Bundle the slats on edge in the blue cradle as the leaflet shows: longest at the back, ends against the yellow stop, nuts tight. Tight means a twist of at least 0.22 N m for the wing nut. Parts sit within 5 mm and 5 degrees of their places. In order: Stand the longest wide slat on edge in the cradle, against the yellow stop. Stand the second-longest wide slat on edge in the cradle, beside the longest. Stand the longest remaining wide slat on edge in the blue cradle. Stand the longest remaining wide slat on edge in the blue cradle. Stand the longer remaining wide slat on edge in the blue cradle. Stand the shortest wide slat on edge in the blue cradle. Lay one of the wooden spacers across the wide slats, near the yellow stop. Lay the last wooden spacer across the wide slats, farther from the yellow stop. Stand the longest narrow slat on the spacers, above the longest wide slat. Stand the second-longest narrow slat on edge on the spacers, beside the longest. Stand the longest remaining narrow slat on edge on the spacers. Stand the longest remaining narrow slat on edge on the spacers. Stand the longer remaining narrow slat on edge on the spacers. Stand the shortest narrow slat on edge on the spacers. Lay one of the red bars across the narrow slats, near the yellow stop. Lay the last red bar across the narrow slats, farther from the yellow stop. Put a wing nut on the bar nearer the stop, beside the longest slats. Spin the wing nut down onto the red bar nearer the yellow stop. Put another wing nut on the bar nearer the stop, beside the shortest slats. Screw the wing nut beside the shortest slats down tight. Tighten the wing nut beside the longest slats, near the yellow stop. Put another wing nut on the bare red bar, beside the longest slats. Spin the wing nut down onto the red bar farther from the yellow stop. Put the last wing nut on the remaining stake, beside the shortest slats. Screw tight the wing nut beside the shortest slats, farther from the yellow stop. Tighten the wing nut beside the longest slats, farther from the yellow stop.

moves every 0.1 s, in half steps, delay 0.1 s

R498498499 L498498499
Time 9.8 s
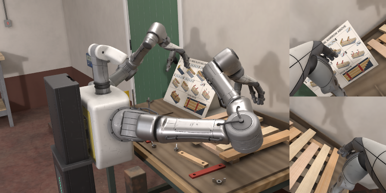C518 R594627581500600500590500543104t509490633i525612635m507613635r489613631e567615489 L536611694500600500410500457104t509510633i525388635m507387635r489387631e464617731

R498496499 L498496499
R498490499e502494504 L498490499e503494499
R498482499e501486503 L497484501e502486501
R497474498e501478503 L496476500e500478500
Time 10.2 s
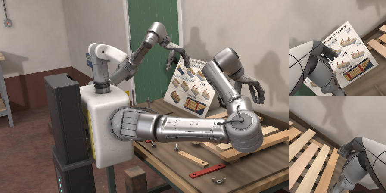C518 R594625581500600500590500543104t509490633i525612635m507613635r489613631e567614489 L536609694500600500410500457104t509510633i525388635m507387635r489387631e464616731

R496468500e502472504 L496468500e503472499
R497460501e502464504 L498458499e503464499
R498454499e502460504 L498452499e504458498
R498454499e502462504 L498454499e504460498
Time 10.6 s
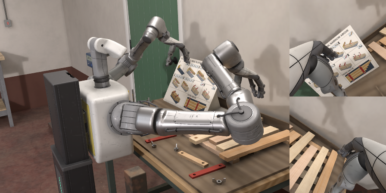C518 R594618581500600500590500543104t509490633i525612635m507613635r489613631e567606490 L536602694500600500410500457104t509510633i525388635m507387635r489387631e465608731

R498458499e502466504 L498460499e504464498
R498464499e502470504 L498466499e503470499
R498464499e502470504 L497464498e503468499
R497462501e502468504 L497462498e502466501
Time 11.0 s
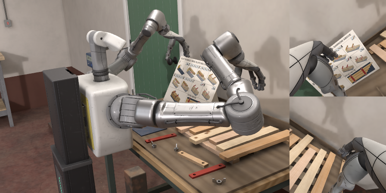C518 R594609581500600500590500543104t509490633i525612635m507613635r489613631e567599490 L536594694500600500410500457104t509510633i525388635m507387635r489387631e465600731

R496460500e502464504 L496460500e503464499
R497458498e502460501 L497458501e503462499
R498452499e502458501 L498452499e503456499
R498454499e502458504 L498454499e503458499
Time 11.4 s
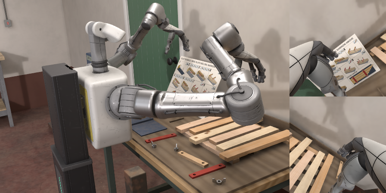C518 R594601581500600500590500543104t509490633i525612635m507613635r489613631e567590490 L536585694500600500410500457104t509510633i525388635m507387635r489387631e465592731

R498454499e502458504 L498454499e503458499
R497454501e502456504 L497454501e503458499
R497452501e502454504 L496452500e501454498
R497454501e502458504 L497454498e501456498
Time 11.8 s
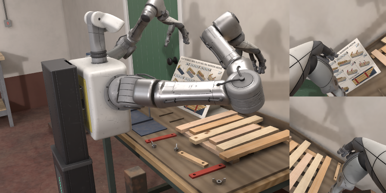C518 R594591581500600500590500543104t509490633i525612635m507613635r489613631e567580490 L536576695500600500410500457104t509510633i525388635m507387635r489387631e465582731

R497462498e501466503 L497462498e503466499
R497466498e502472501 L498468499e503472499
R498464499e502468504 L498464499e503468499
R498460499e502464504 L498460499e503464499
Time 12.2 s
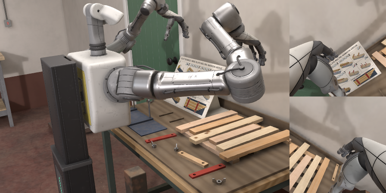C518 R594584581500600500590500543104t509490633i525612635m507613635r489613631e567573490 L536568694500600500410500457104t509510633i525388635m507387635r489387631e465575731

R498458499e502462504 L496458500e503462499
R497454498e502460504 L496454500e503460499
R497456501e502460504 L498454499e503458499
R497458501e502462504 L498458499e503462499
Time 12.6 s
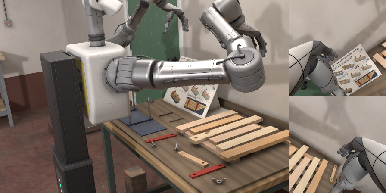C518 R594575581500600500590500543104t509490633i525612635m507613635r489613631e567564490 L536559694500600500410500457104t509510633i525388635m507387635r489387631e465566731

R498460499e502464504 L498460499e502464501
R497456498e501460503 L496458500e502460501
R497452498e502456504 L496452500e503456499
R497452498e502456504 L496452500e503456499
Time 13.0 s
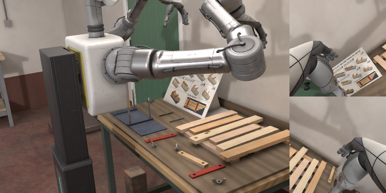C518 R594566581500600500590500543104t509490633i525612635m507613635r489613631e567555490 L536550695500600500410500457104t509510633i525388635m507387635r489387631e465557731

R497450501e502454504 L498450499e503454499
R497454501e502458504 L498456499e503458499
R498454499e502458504 L498454499e503458499
R498454499e502458504 L497454498e503458499
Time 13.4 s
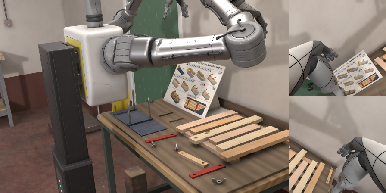C518 R594557581500600500590500543104t509490633i525612635m507613635r489613631e567546490 L536541695500600500410500457104t509510633i525388635m507387635r489387631e465548731

R498452499e502456504 L497452498e503456499
R497454498e502458504 L496454500e503458499
R496458500e502460501 L497458501e500460500
R496466500e502464501 L498466499e499466502
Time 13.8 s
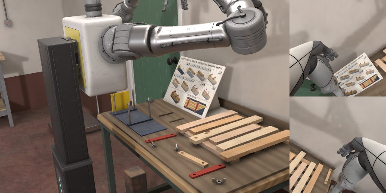C518 R594547581500600500590500543104t509490633i525612635m507613635r489613631e567536490 L536532694500600500410500457104t509510633i525388635m507387635r489387631e465538731

R498474499e502474501 L498474499e500474500
R498482499e502484504 L497482498
hold
hold
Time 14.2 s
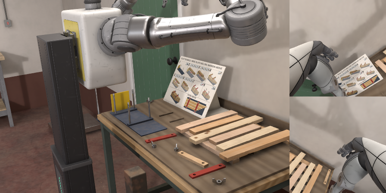C518 R594544581500600500590500543104t509490633i525612635m507613635r489613631e567532489 L536528694500600500410500457104t509510633i525388635m507387635r489387631e464534731

L497496501
hold
hold
R497496498
B499501505
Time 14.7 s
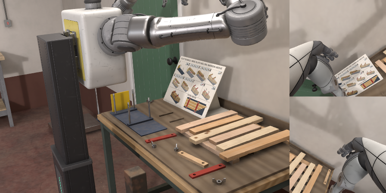C518 R594544581500600500590500543104t509490633i525612635m507613635r489613631e567532489 L536528695500600500410500457104t509510633i525388635m507387635r489387631e464534731

B496503516
B492505530
B488507544
B485508557
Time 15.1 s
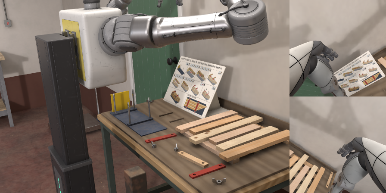C518 R591544593499600500586500550104t509490633i525612635m507613635r489613631e570532500 L524528702499600500414500450104t509510633i525388635m507387635r489387631e448534733

B482510567
B481511573
B480512576
R498498499 B479511577
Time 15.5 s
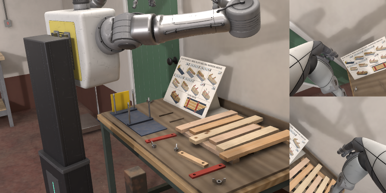C518 R575544625500600500574500567104t509490633i525612635m507613635r489613631e574532529 L487528718500600500426500433104t509510633i525388635m507387635r489387631e408534733

B480511574
B482510568
B485509558
B488507547
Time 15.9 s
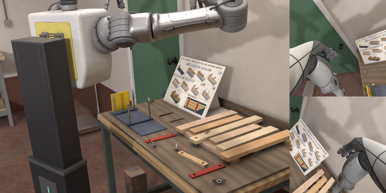C518 R554544651500600500560500580104t509490633i525612635m507613635r489613631e572532557 L450528725500600500440500420104t509510633i525388635m507387635r489387631e369534724

B491505534
B495503519
L506498494
hold
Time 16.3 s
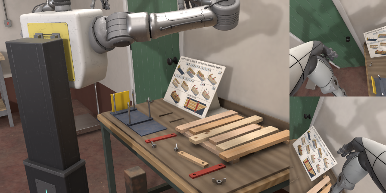C518 R546544659500600500554500584104t509490633i525612635m507613635r489613631e571532567 L437528726500600500446500416104t509510633i525388635m507387635r489387631e357534720

hold
hold
hold
hold
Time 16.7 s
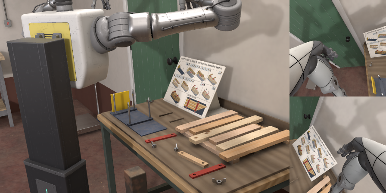C518 R547544659500600500554500584104t509490633i525612635m507613635r489613631e571532566 L438528726500600500446500416104t509510633i525388635m507387635r489387631e357534720

hold
hold
hold
R511512490500492500500t500503501i500497501m500497500r500497500 L513514487500504500500t500497501i500503501m500503500r500503500e500500500
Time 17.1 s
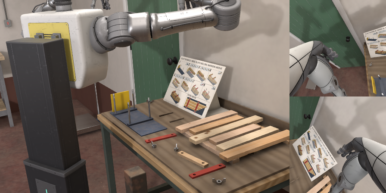C518 R547544659500600500554500584104t509490633i525612635m507613635r489613631e571532566 L438528726500600500446500416104t509510633i525388635m507387635r489387631e357534720

R523528479502484501500t501507501i500493501m500493500r500493500 L529532473498510499500t501493501i500507501m500507500r500507500e489494498
R541552464501472503500t502510500i500490500m500490500r500490500 L548552457498516496500t502490500i500510500m500510500r500510500e489484495
R557568453501460506500t502511500i500490500m500489500r500489500 L565568444498522496500t502489500i500510500m500511500r500511500e496492500
R570582447501452506500t501509499i500491499m500489500r500489500 L573582439496524495500t501491499i500509499m500511500r500511500e522524507
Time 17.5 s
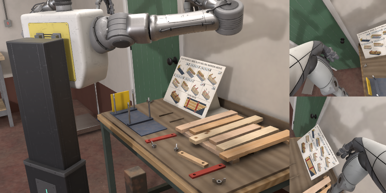C518 R554554653498600499537501593085t510501634i525602636m507603635r489603631e570537550 L448538719501600499437499422086t510500634i525398636m506397635r489397631e356531719

R576592446502450504500t501509500i500491500m500489500r500489500 L576588439496524495500t501491500i500509500m500511500r500511500
R574598449502452504500t502509500i500490500m500489500r500489500 L573596444496524495500t502491500i500510500m500511500r500511500
R566602454501456506500t502510500i500490500m500490500r500495500 L566602451496522495500t500499500i500501500m500501500r500505500
R557606458501460506500t500511500i500495500m500498500r500496500 L555608457496520495500t501488500i500506500m500503500r500505500
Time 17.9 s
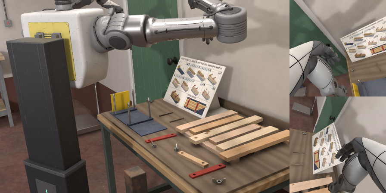C518 R570574643495600499503501600062t512512634i525590636m506589635r489590631e567540532 L463558707502600496425499434065t512490634i525409636m506409635r489410631e366544721

R549612462501464503500t500499500i500500499m500499500r500499500 L547612459496518495500t500499500i500501500r500501500
R543616465501468503500t500499500i500499500m500498500r500496500 L539616463498514496500t501496500i500505500m500505500r500503500e530606486
R538618469499472502500t500505500i500496500m500498500 L533620469498512496500t500491499i500506499
R533620473500476500500t502523497i499487499m500494499 L531624472498510496500t502473495i499515498m500508498
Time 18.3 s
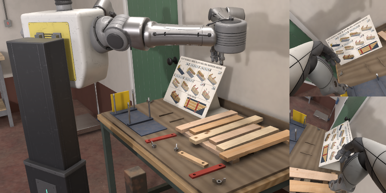C518 R580599636492600498479500598056t513515634i525587635m506587635r489587631e565551529 L473582700504600493418499443057t513485634i525413635m506412635r489412631e372564719

R528620477500478500500t500501500i500499500m500499500 L528624477499510497500t500501500i500501500m500501500
R524624480498480499500 L525626478499510497500t499508501
R523624481498482499500t498488501 L524626477499510497500
R523624481500482500500 L524622477499508497500
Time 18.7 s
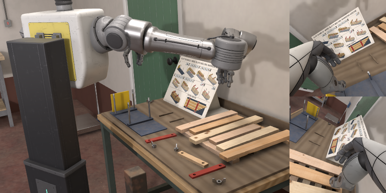C518 R586625632491600497465500594052t513517634i525585635m506585635r489586631e564566532 L480608695504600492414499449053t513483634i525414635m506413635r489413631e373582712

R524622480499482502500 L523614479499508497500t500502500
R523620481498482499500 L517590484498506499500
R519612484498484499500 L511562490498504499500
R512586489498488499500 L502530497e501512494
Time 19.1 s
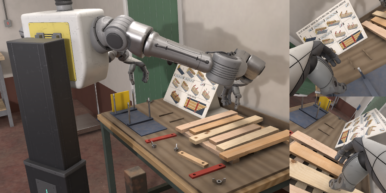C518 R592651628490599496453499588053t513516634i525586635m506586635r489586631e561580541 L484627691504599490412499453055t513485634i525414635m506413635r489413631e374593706

R504556493
R499524497499498497500 L496498500501500498500
R498504499
hold
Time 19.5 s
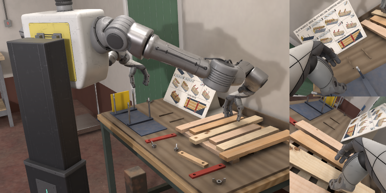C518 R592659627490599495451500587053t513516634i525586635m506586635r489586631e560584544 L484629691505599491412500453055t513485634i525414635m506413635r489413631e373594706

hold
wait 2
R496496500
R496494500 L494496501
hold
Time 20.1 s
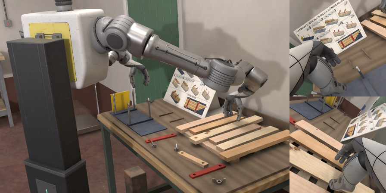C518 R592658627491599495451500587053t513516634i525586635m506586635r489586631e560584544 L484629691505599491412500453055t513485634i525414635m506413635r489413631e373594706

hold
hold
R503502483498500499500
R512508465495500497500
R524516447492500495500 L497498498
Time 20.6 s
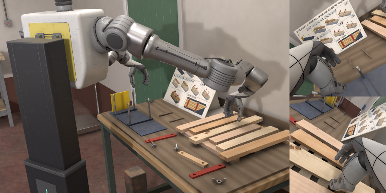C518 R594659624492599493451502587053t513516634i525586635m506586635r489586631e560583543 L484629692505599491412500453055t513485634i525414635m506413635r489413631e373593706

R530518436488500493500
R526516443490500494500e504488493
R515512460493500496500
R505514480
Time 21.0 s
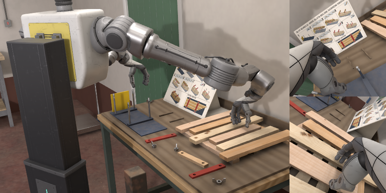C518 R600663613495599487451509587053t513516634i525586635m506586635r489586631e560581540 L484629691505599491412500453055t513485634i525414635m506413635r489413631e373593706

R500518493
R504512490
R509502482
R509498478
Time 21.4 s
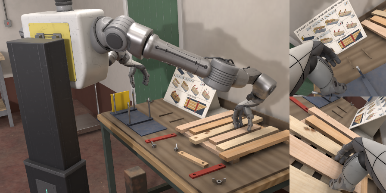C518 R601666610496599486451510587054t513516634i525586635m506586635r489586631e560583541 L484629691505599491412500453055t513485634i525414635m506413635r489413631e373593706

R507498478
R503496488
R500494496498500499500
R497486501
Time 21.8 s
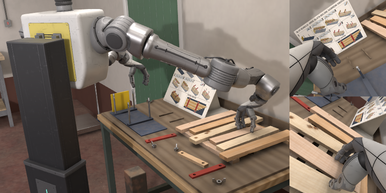C518 R603666607496599486451510587054t513516634i525586635m506587636r489586631e560582540 L484629691505599491412500453055t513485634i525414635m506413635r489413631e373593706

R493480507500500500500
R478484531503500502500
R463494559508500505500
R456500574511500505500
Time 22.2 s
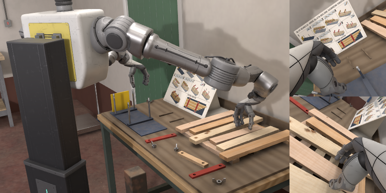C518 R599663614494599489451507587054t513516634i525586635m506586635r489586631e560583541 L484629691505599491412500453055t513485634i525414635m506413635r489413631e373593706

R460500572511500505500
R468500555508500505500
R477498537
R487496518
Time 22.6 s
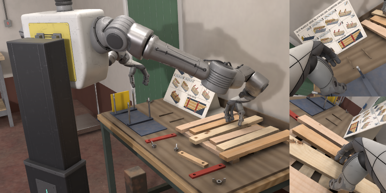C518 R593664626491599494451501587054t513516634i525586635m506586635r489586631e559586546 L484629691505599491412500453055t513485634i525414635m506413635r489413631e373593706

R492496505503500499500
R496498500
hold
R497498501498500499500
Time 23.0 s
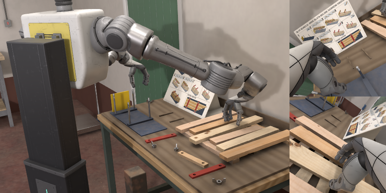C518 R592664627491599495451500587054t513516634i525586635m506586635r489586631e559587546 L484629691505599491412500453055t513485634i525414635m506413635r489413631e373593706

R499496502490500494500
R499496502482500491500
R499508502485500493500
R498520499
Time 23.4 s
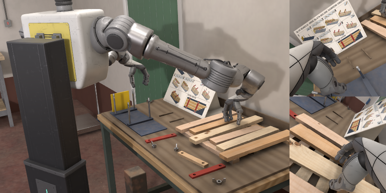C518 R592665627495599486451510586054t513516634i525586635m506586635r489586631e560586548 L484629691505599491412500453055t513485634i525414635m506413635r489413631e373593706

R500518493
R504506486
R506498483
R506498483
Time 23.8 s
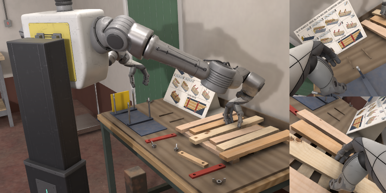C518 R594667625495599486451510586054t513516634i525586635m506586635r489586631e559587548 L484629691505599491412500453055t513485634i525414635m506413635r489413631e373593706

hold
R498500496
R496508500506500501500
R494514501511502505500i500499500
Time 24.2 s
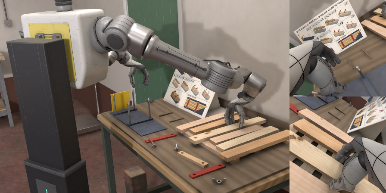C518 R594668624495599488451508586054t513516634i525586635m506586635r489586631e559587547 L484629691505599491412500453055t513485634i525414635m506413635r489413631e373593706

R494514501513502506500
R497508501510500506500
R497506501507500504500
Re503498511
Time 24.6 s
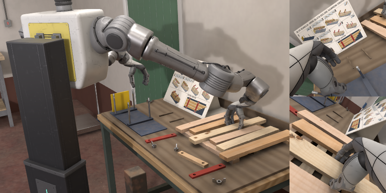C518 R594670625491599496451499587052t513517634i525585635m507585635r489586631e558590548 L484629691505599491412500453055t513485634i525414635m506413635r489413631e373593706

R496502500
hold
Rm499502500
Re510484511
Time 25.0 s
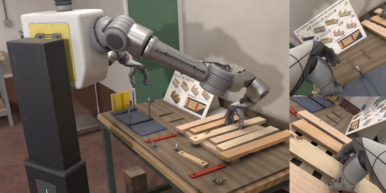C518 R594670625491599496451499587052t513516634i525585635m507584635r489586631e558589548 L484629691505599491412500453055t513485634i525414635m506413635r489413631e373593706

Rm499503501e519468514
Rm500503501e523460516
Rm500503501e522460518
Rt500499501e521460523
